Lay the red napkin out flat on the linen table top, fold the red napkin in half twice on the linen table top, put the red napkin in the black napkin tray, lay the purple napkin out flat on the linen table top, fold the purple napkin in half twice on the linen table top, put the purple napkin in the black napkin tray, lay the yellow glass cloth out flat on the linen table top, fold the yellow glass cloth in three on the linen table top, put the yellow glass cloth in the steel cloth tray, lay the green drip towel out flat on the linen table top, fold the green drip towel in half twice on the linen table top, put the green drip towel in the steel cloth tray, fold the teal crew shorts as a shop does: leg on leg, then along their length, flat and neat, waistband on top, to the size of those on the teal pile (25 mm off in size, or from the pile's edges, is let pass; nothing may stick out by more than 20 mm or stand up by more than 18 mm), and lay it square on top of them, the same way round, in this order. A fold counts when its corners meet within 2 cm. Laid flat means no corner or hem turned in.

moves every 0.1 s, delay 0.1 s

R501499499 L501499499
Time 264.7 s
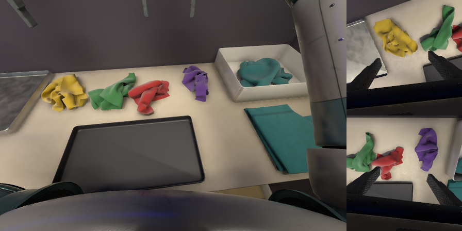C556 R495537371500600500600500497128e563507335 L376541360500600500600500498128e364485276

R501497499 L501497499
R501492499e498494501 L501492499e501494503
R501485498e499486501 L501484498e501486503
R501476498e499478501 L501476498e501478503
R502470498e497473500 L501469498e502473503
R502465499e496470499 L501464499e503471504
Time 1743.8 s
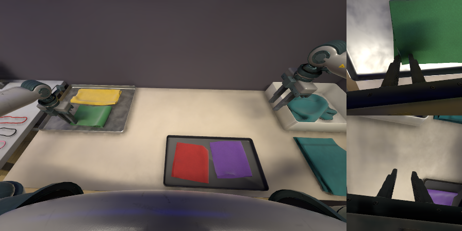C556 R625624352501600500497500400039e660554274 L348661348490600500599510497017e338569268

L504500499500500500495
L505500499
L504500499500500500497
L505500499
L504500499500500500495
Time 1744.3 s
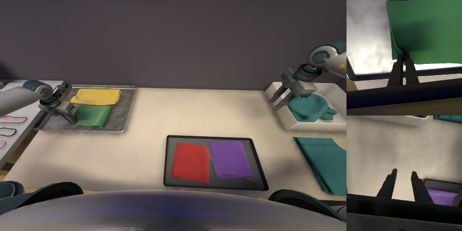C556 R625624352501600500497500400039e660554274 L349662348490600500599510497008e338569269

L505500499
L505500499
L504500499
hold
hold
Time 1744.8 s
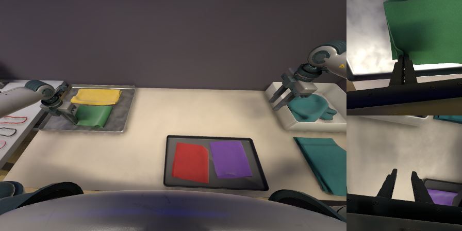C556 R625624352501600500497500400039e660554274 L351662348490600500599510497003e338570269

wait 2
L500498499500500499500
L500496500500500497500
L500492500500500494500
L499489501500500492500
L499486501500500489500
L500484502500500488500
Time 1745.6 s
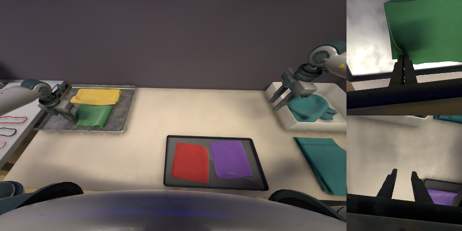C556 R625624352501600500497500400039e660554274 L351660348495600500600505497003e337569268

L500483503500500487500
L500483503500500487500
L500485503500500489500
L500488502500500492500
L500492501500500495500
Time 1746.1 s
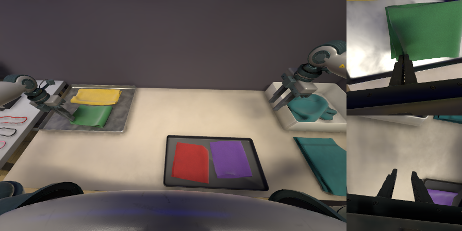C556 R625624352501600500497500400039e660554274 L351654350513599500599487497003e337567267

hold
hold
hold
L499501500500500498500
L497502500500500496500
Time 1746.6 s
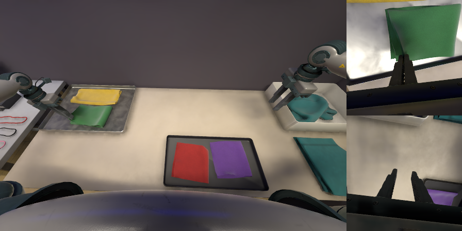C556 R625624352501600500497500400039e660554274 L351652350517599500598483497003e337567267

L495505500499500493500
L493507501499500491500
L492509501500500490500
L492509502500500490500
L493509501500500490500
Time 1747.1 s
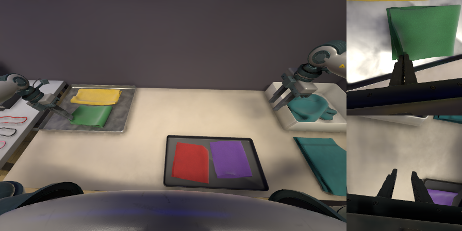C556 R625624352501600500497500400039e660554274 L349655351527596499596473497003e338569269

L495509500500500491500e505508512
L496508499500500492500
L497505500500500494500
L499503499500500496500
hold
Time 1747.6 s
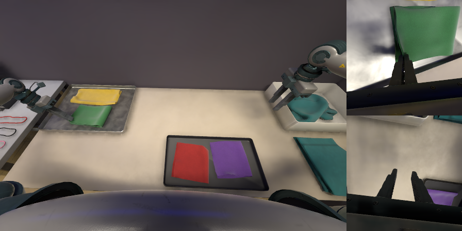C556 R625624352501600500497500400039e660554274 L346658351539592498592461497003e340572272

hold
hold
L499498499500500501514
L497498500500500504520
L492499500501500510500
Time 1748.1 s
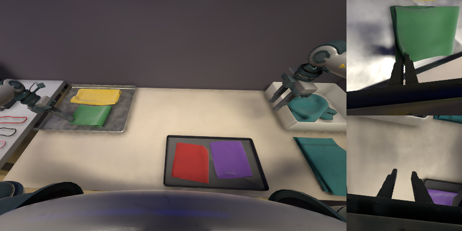C556 R625624352501600500497500400039e660554274 L346659351540592498592460497017e340572273

L487499500501500515500
L481499500501500518500
L479498500501500517513
L480495499501500514500
L485490499501500509506
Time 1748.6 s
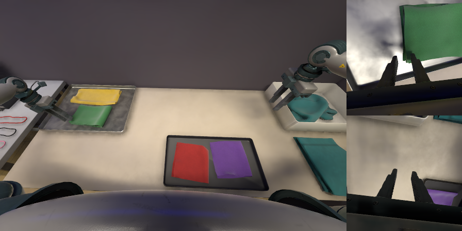C556 R625624352501600500497500400039e660554274 L341659352522598499598478496036e339570271

L491484500
L495480500500500502503
L499481499
L500484499
L500489499
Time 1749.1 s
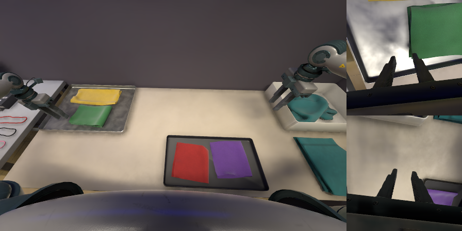C556 R625624352501600500497500400039e660554274 L336653352514599500599486496045e338567269

L500494499
hold
hold
L501500499504501500504
L501500498507502499503
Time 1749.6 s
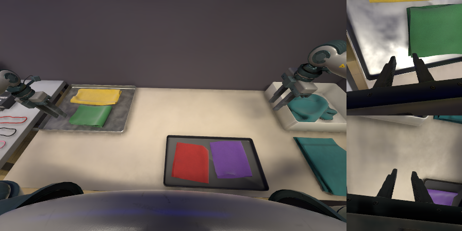C556 R625624352501600500497500400039e660554274 L336651352514599500599486496045e337566269

L502500496513504499500
L503499496517506498500
L503499495520507497500
L504498495521507497504
L504498495521507497500
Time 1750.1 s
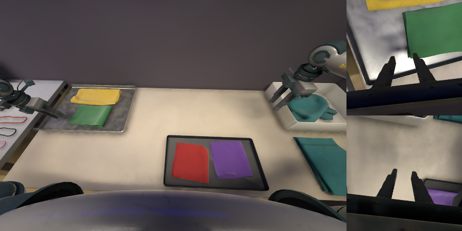C556 R625624352501600500497500400039e660554274 L337651351517596521598486485052e334559256

L504498495521507497500
L504497495521507497500
L504496495521507497503
L504496494521507497500
L503496494522507497500
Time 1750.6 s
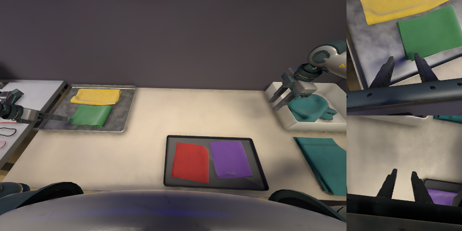C556 R625624352501600500497500400039e660554274 L339651349524587544595488472055e332551247

L502497494521507497500
L501497495520506498504
L500497496516505499500
L499496496512503500500
L500497497508503500500
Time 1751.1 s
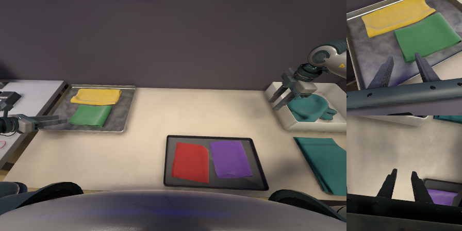C556 R625624352501600500497500400039e660554275 L340650348531571563592494461059e332548241

L502497498507502499500e501516487
L501497498506502499500
L500497497506502499500
L501497497506502499500
Re498500501 L503499498506502499504e502523485
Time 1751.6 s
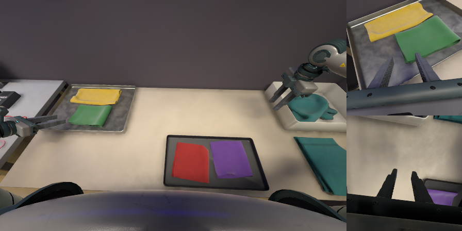C556 R625624352501600500497500400039e660554275 L340649347533565568591497458059e332552235

L503499498507503499500e503526483
L504499498508503499500
L504498498507503499497
hold
hold
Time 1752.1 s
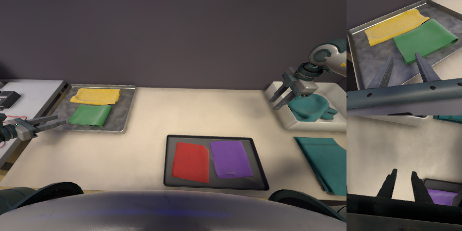C556 R625623352501600500497500400039e660553275 L341648346537558573589500455060e333561229

hold
hold
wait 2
R496497498500497501503 L508493498497499501503e500496496
R492496497500493501507 L516487497494498502495
R487494497500489500500 L524481496491497503500e499481493
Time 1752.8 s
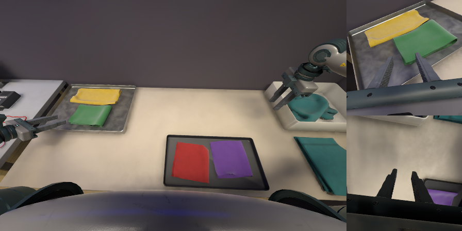C556 R625623352500600500497500400042e660553275 L341648346537558573589500455063e333561228

R485493497500487500500 L528478495489497504500e499477495
R483492497500486500503 L530477496489497505496
R482491496500485500500 L531476496488497505500
R481492495500484500500 L533478496488497505500
R480492495500483500500 L536478496487497505500
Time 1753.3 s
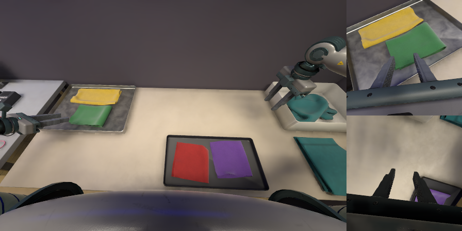C556 R619621351500600500515500401049e659553277 L352640344530570565591499459051e333552226

R477491495500482500500 L540477497487496505500
R474490495500480500500 L545476497486495505500
R473489495500478500504 L547477498486494505500
R472489494500477501500 L549478499486494504500
R473489494500477501497 L549480500486494504500
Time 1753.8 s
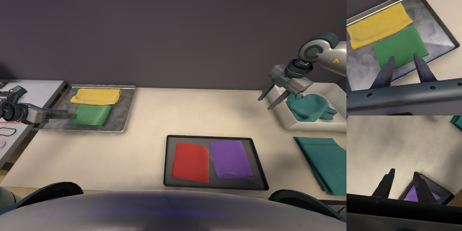C556 R609617350501600500541500409053e658552280 L369631343522583551593498464051e333548231

R472490494500478501500 L550481501486494504500
R472491494500478500500 L551482501486494504500
R472491494500478500500 L552483501487494504500
R472492494500477500500 L552484501487495504500e509510569
R471492495500477500500 L551485500486495504500
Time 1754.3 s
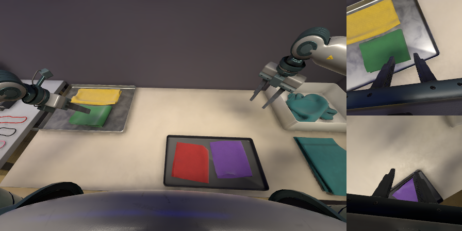C556 R597614347500600500568500427050e655551285 L390624344513593535596497473051e333552251

R471493495500477500500 L551485500487495504500
R470494495499477500500 L551486500487494503500
R469494495499477500500e487495521 L551486500489493503500e527500571
R467494496500478501500 L551486501490493503500
R467495496500478501500 L551487500490493503500
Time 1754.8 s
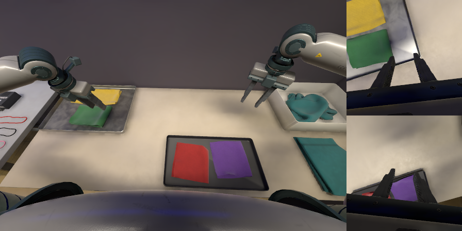C556 R585611346501600500588499453050e651551293 L411619345506598518598497482051e340555279

R466496496500478500500 L550488500490493502500
R465496496500477500500 L549488501491493502500
R466495497500478500500 L547489501491493502500e539493554
R470496497500481500500e483498522 L540491500493494502500
R477497497500486500500 L531492499494495502500
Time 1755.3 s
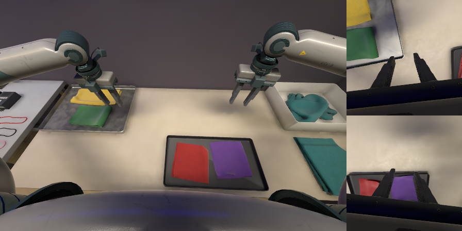C556 R571610344501600500599499483050e644550302 L432614345501600505600499492051e354554305

R486498497500491501500 L519495499
hold
hold
R499499499500500500500
R500499499 L500499499
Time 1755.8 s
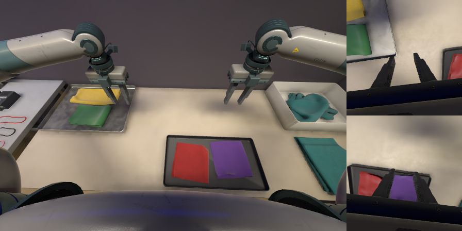C556 R565608344500600500600500497050e641548306 L440611345499600500600501497051e362551313

hold
B500497500
B500490500
B500480500
B500470500
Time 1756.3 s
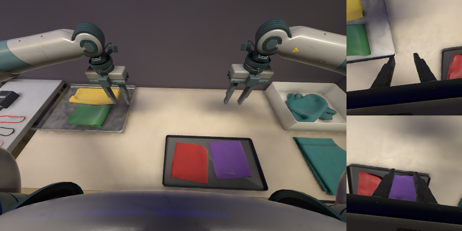C556 R565608344501600500600499496050e641548306 L440612345500600500600500497051e362551313

B500461500
B500453500
B500446500
B500440500
B500436500
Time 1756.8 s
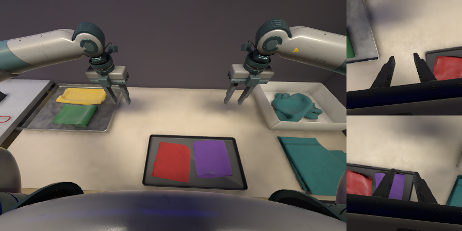C556 R565608344500600500600500496050e638548306 L440611345500600500600500497051e359551313

B500433500
B500431499
B500431499
B500433500
B500436500
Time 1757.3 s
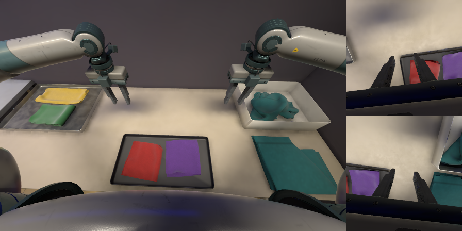C556 R565608344500600500600500496050e637548306 L439611345500600500600500497051e357551313

B500440500
B500446500
B500454500
B500462500
B500471500
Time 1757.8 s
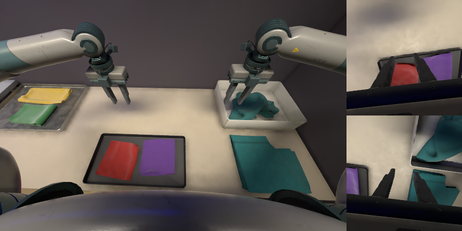C556 R564609344500600500600500496050e638548306 L439611345499600500600501497051e358551313

B500481500
B500491500
hold
hold
hold
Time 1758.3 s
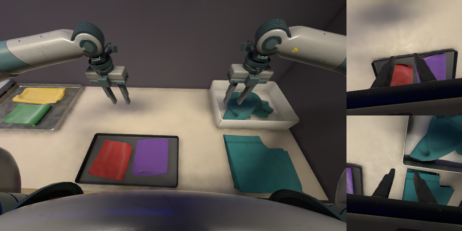C556 R565608344500600500600500496050e640548306 L439611345500600500600500497051e361551313

hold
hold
R507501506500500500505
R513502514
R523503526
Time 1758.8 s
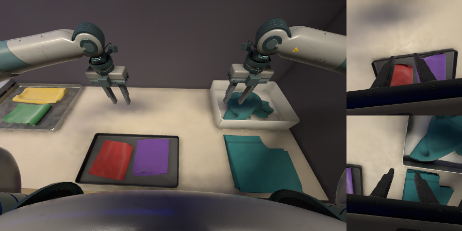C556 R566609345500600500600500496055e641548306 L440611345500600500600500497051e361551313

R531505535500500500503
R537506540
R539507542501500500504
R539507542
R539507542501500499503
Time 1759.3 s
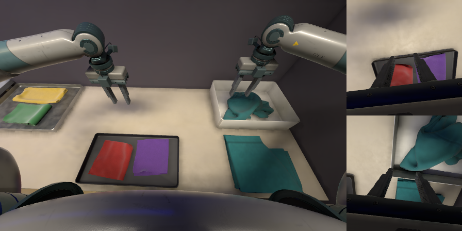C556 R579611360500600499600500496062e642550304 L440611345500600500600500497051e361551313

R539507543
R539506544501500499503e493500509
R538506545
R537506543
R532505537
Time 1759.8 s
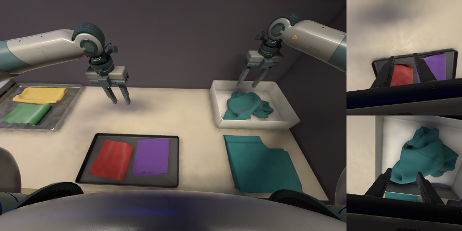C556 R595615378500600499600500496068e641551306 L440611345500600500600500497051e361551313

R526504528
R516501517
R507500508501500500505
R502499502
hold
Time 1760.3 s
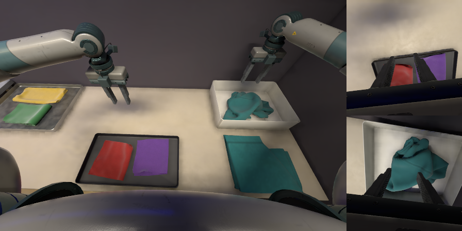C556 R603616388500600499600500496073e638552309 L440611345500600500600500497051e361551313

R500498499501500499497
hold
hold
R499499499500500500500
hold
hold
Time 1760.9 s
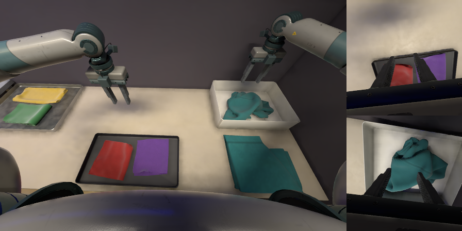C556 R603616388500600500600500496070e638552309 L440611345500600500600500497051e361551313

R507502497
R516506494
R530512490500501500500
R539516486500502500500
R546518484500503500500
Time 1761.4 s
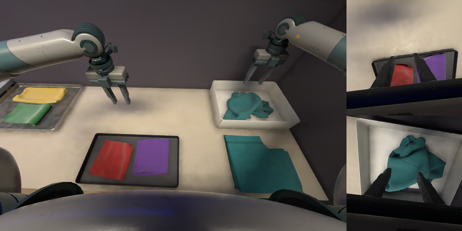C556 R609619386500600500600500496070e640553307 L440611345500600500600500497051e362551313

R548519483
R548519484500502500500
R547519484500502500500
R540516486500502500500
R531513489
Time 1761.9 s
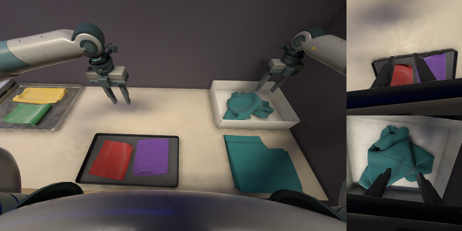C556 R629627380500600500600500493070e647556298 L440611345500600500600500497051e361551313

R519507493
R509502496501501499500
hold
hold
R499499499500500500500
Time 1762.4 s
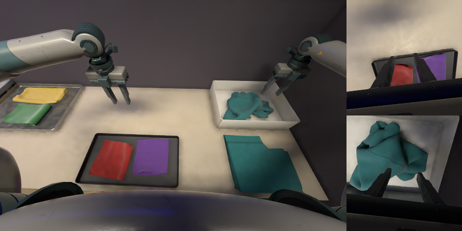C556 R635630378500600500600500491070e650557293 L440611345500600500600500497051e361551313

hold
hold
hold
R497507501500502500503
R494516503500505500496
R491528505500509500500
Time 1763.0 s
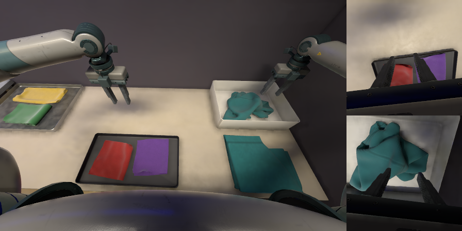C556 R635631378500600500600500490073e650558294 L440611345500600500600500497051e361551313

R490536506500511500500
R492535504
R495531501500505500500e493511508
R499525499
R500523499
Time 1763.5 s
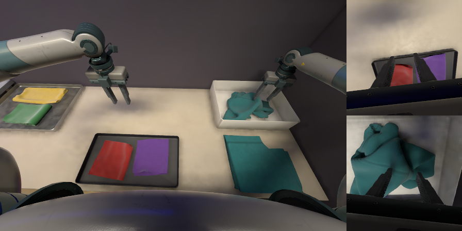C556 R632645380500600499598500479066e647563297 L440611345500600500600500497051e361551313

R500518499
R499514499
R500508499
hold
hold
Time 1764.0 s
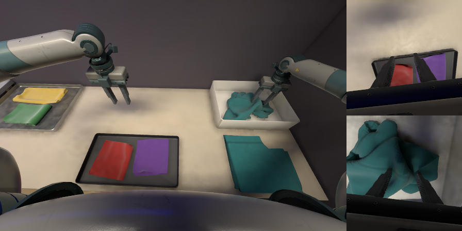C556 R632652380500600500598500479066e646566298 L440612345500600500600500497051e361551313

hold
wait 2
R499499499500500500488
hold
R499499498
hold
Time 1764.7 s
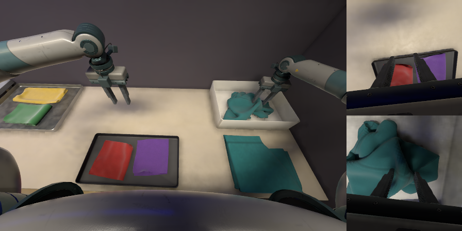C556 R632652380500600500598500479054e646566298 L440612345500600500600500497051e361551313

R499499498501500499490
R499498500
R499498500500500500490
R499498500500500500490
R499499499500500500490
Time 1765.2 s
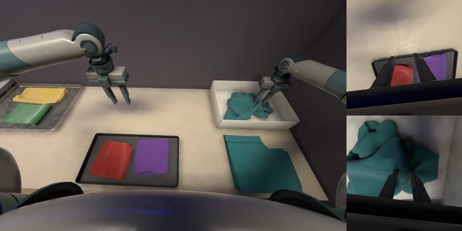C556 R632652380500600500598500479035e646566297 L440612345500600500600500497051e361551313

R500499499500500500490
R500499499500500500490
R500498499500500500490
R499498498500500500493
R499498499500500500493
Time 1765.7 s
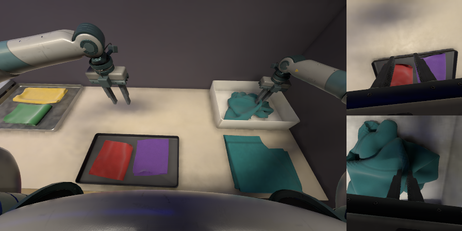C556 R632652380500600500598500479015e646566298 L440612345500600500600500497051e361551313

R500499499500500500495
hold
hold
hold
hold
R499499500500500500490
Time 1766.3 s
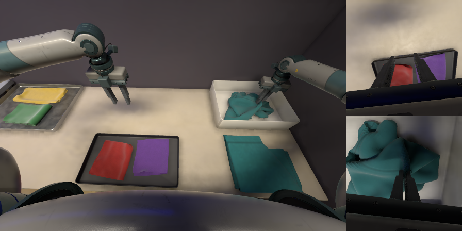C556 R632652380500600500598500479006e646566298 L440612345500600500600500497051e361551313

hold
hold
R500498499
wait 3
R498490498
R497479498
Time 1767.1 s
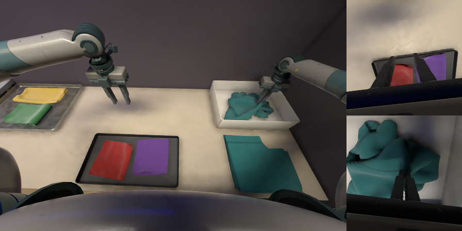C556 R632652380500600500598500479005e646566298 L440612345500600500600500497051e361551313

R495464497
R493452496
R491445495
R490441495
R489441494500500500500
